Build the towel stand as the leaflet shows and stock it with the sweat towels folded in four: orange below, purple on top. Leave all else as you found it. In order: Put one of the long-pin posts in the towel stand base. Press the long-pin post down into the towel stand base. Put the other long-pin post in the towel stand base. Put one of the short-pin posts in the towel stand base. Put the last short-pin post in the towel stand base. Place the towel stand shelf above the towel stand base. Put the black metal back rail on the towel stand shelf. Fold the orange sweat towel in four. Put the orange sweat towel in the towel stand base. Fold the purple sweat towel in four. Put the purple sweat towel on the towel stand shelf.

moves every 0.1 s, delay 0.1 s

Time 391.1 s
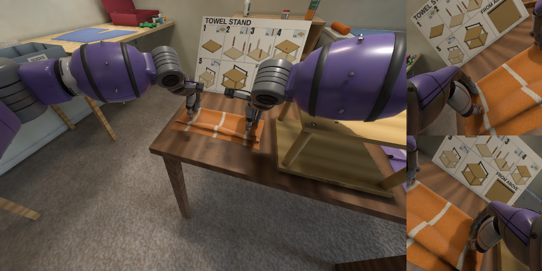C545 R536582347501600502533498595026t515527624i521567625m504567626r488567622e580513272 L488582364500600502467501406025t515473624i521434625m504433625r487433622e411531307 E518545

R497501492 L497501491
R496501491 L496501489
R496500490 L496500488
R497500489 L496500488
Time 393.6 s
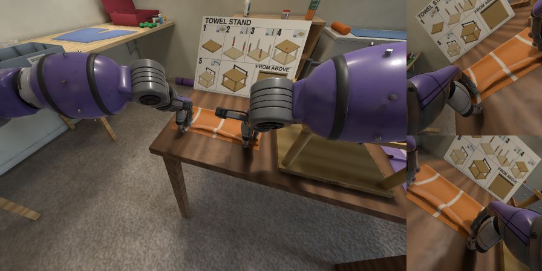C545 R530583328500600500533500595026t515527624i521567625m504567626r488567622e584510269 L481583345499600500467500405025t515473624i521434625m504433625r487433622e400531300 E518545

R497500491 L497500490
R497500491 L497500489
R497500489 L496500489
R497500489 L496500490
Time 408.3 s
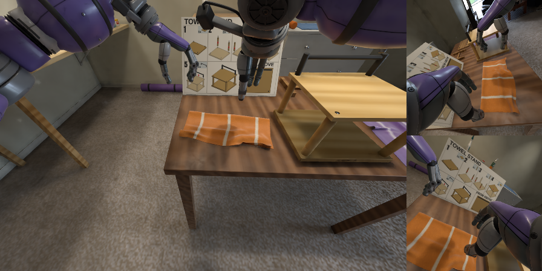C545 R523544338503600508533491594049t515515624i521579625m504579625r487580622e577497268 L480548360503599487404500473050t515486625i521421626m504421625r487420622e412523307 E518545

B498536471
B499534472
B499531474
B499529476
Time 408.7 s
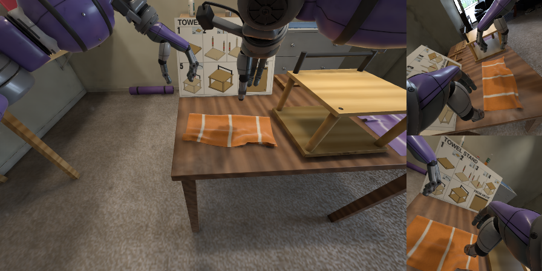C545 R523544338503600508533491594049t515515624i521579625m504579625r487580622e577497268 L480548360504599487404500473050t515486625i521421626m504421625r487420622e412523307 E518545

B499527479
B499524481
B499520484
B499517486
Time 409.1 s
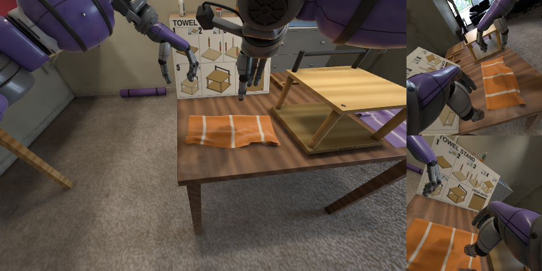C545 R523545338503600508533491594049t515515624i521579625m504579625r487580622e576497268 L480548360503599487404500473050t515486625i521421626m504421625r487420622e412523307 E518545

B499513489
B499510492
B500506495
hold
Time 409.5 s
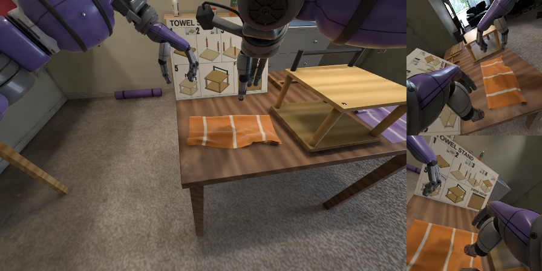C545 R523545338503600508533491594049t515515624i521579625m504579625r487580622e577497268 L480548360503599487404500473050t515486625i521421626m504421625r487420622e412523307 E518545

hold
hold
hold
hold
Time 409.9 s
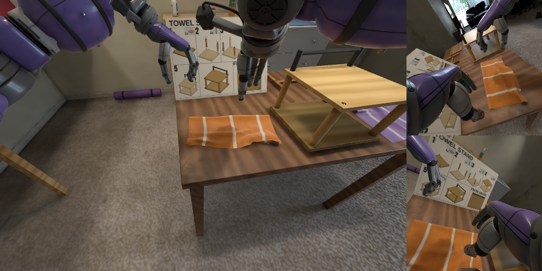C545 R523545338503600508533491594049t515515624i521579625m504579625r487580622e576497268 L480548360503599487404500473050t515486625i521421626m504421625r487420622e412523307 E518545

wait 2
R499501499500500501500
R497502498499502504500
R495504497498503507500e502501499
R492506496497505511500e503500498
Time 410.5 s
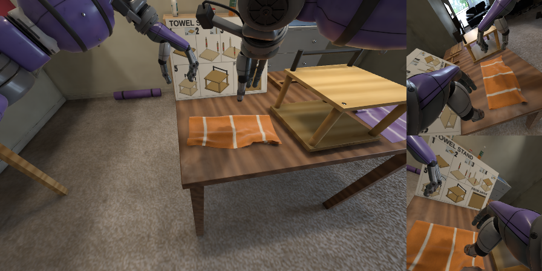C545 R522545337499600507535494594049t515515624i521579625m504579625r487580622e577497268 L480548360503599487404500473050t515486625i521421626m504421625r487420622e412523307 E518545

R489508494497507515500e504501498
R486509491495509519500e505502498
R483509489493511522500e506503498
R482508488492514525500e507503497
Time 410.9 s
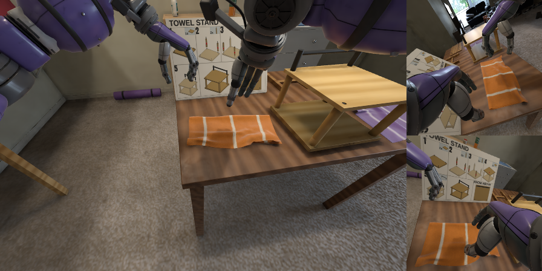C545 R516548334476597503544508589049t515515624i521579625m504579625r487580622e578498267 L480548360503599487404500473050t515486625i521421626m504421625r487420622e412523307 E518545

R480507487490517528500e508504496
R478506486487520530500e509505496
R477502485484522532500e509504496
R477499485482525534500e511504495
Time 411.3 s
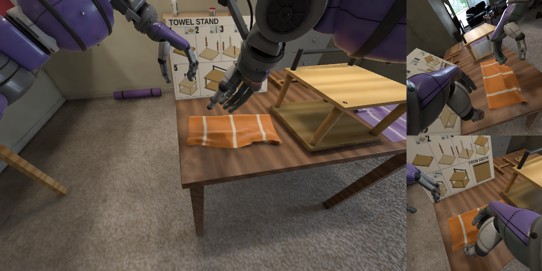C545 R505550328439579500556543571049t515515624i521579625m504579625r487580622e581499266 L479547360504599487404500473050t515486625i521421626m504421625r487420622e412523307 E518545

R479497485478529535500e511506495
R481494487474532537500e512507494
R482491489470534537500e512507493
R486488491467535537500e511507493
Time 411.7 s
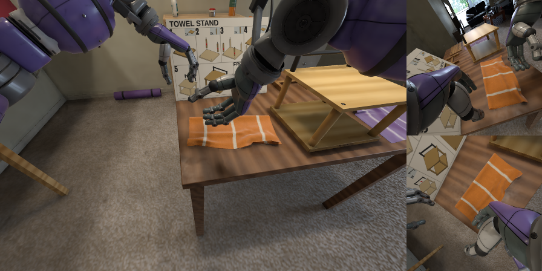C545 R495548323409540514542587526049t515515624i521579625m504579625r487580622e586502264 L480548360503599487404500473050t515486625i521421626m504421625r487420622e412523307 E518545

R489487493463536536500e512507493
R493485496459538536500e512507493
R497486498456537536500e512508492
R501489500453536536500e512510492
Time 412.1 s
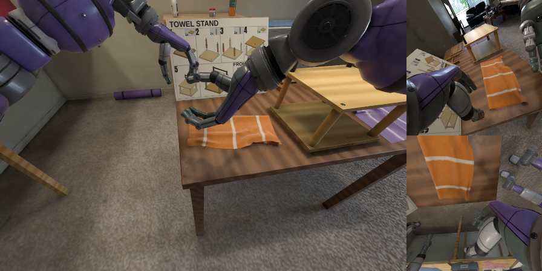C545 R491541322415509552487592463050t515515624i521579625m504579625r487580622e591504261 L480548360504599487404500473050t515486625i521421626m504421625r487420622e412523307 E518545

R505489503451535535500
R507490504449535535500
R509495504448533535500
R512496506447532536500
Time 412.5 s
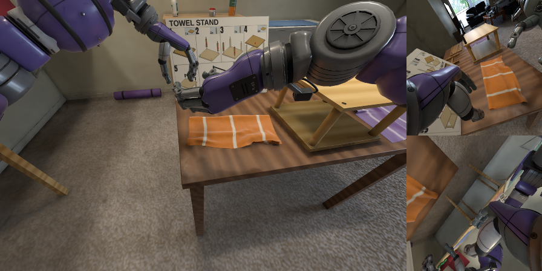C545 R495536325448527581419516443050t515515624i521579625m504579625r487580622e596507256 L480548360504599487404500473050t515486625i521421626m504421625r487420622e412523307 E518545

R514498506449530535500
R516499506449529536500
R517502506451528535500
R517504507452527535500
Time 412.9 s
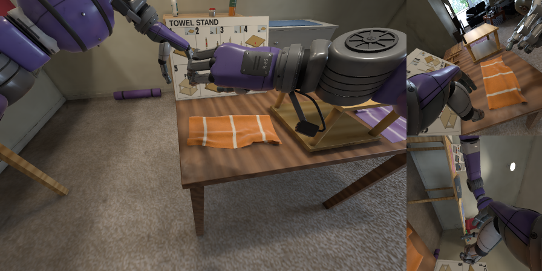C545 R501537327458557571413452488050t515515624i521579625m504579625r487580622e600509253 L480548360504599487404500473050t515486625i521421626m504421625r487420622e412523307 E518545

R518506507455525534500e508508492 Le500499500
R518506506459524532500e507506491
R518507505462523531500e508506492
R518510505464522529500
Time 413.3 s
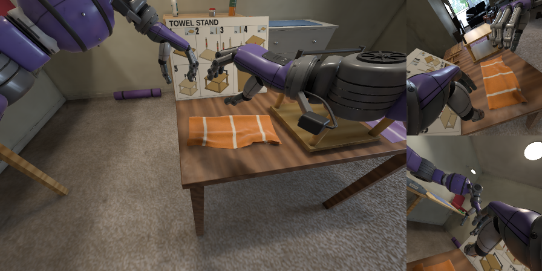C545 R508540328447572545453431555050t515515624i521579625m504579625r487580622e603513249 L480548360504599487404500473050t515486625i521421626m504421625r487420622e412523307 E518545

R518511504468521526500
R517511504471520523500e505503494
R515510503476517520500e504500494
R513509501480515517500e503501495
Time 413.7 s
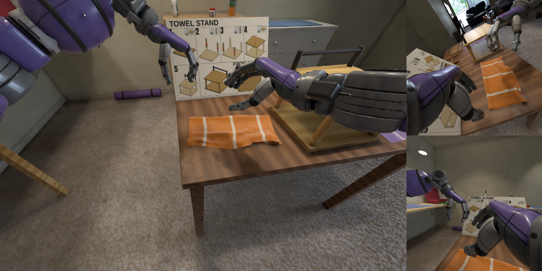C545 R515545330432566531497456590050t515515624i521579625m504579625r487580622e606515246 L480548360503599487404500473050t515486625i521421626m504421625r487420622e412523307 E518545

R512509500483513515500e504502495
R510509500486511512500
R507507501489508508500
R505502501493506505500
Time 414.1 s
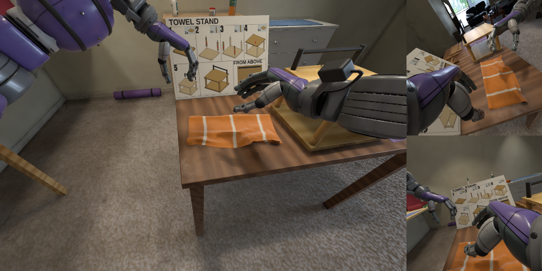C545 R520547329424558529521480596050t515515624i521579625m504579625r487580622e607515244 L479547360503599487404500473050t515486625i521421626m504421625r487420622e412522306 E518545

R503502500497503503500
R501501500499501501500
hold
hold
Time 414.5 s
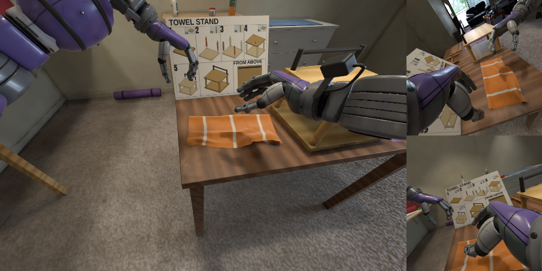C545 R521548329423557529526486596050t515515624i521579625m504579625r487580622e607516244 L479547360503599487404500473050t515486625i521421626m504421625r487420622e412522307 E518545

R500502505498502499500 L504501500500501500500
R501504510496506499500 L508503501500503499500
R502505515493509498500 L511505501499505499500
R502506517492511498500 L513505500499506499500
